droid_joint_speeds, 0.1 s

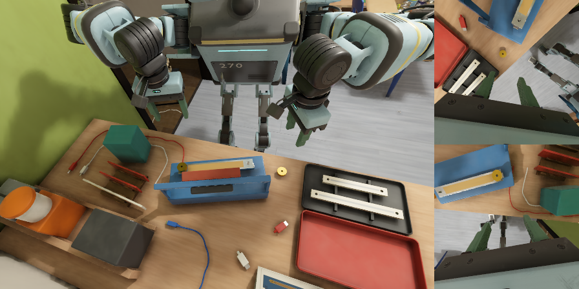R joints 156 36 -102 98 -62 95 51, 486 -173 218, 0 0 -100, 17 -98 0, 70. L joints 146 35 -95 96 -69 97 -6, 507 163 185, 0 0 -100, -93 -37 0, 48. Torso joints 345. Camera 841 56 624, -54 -17 -82, -14 98 -11

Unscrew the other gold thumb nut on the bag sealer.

[0.03, -0.08, -0.08, -0.08, -0.02, -0.05, 0.61, 0.36, -0.06, 0.00, 0.11, -0.01, -0.04, 0.07, -0.69, 0.56, 0.000]
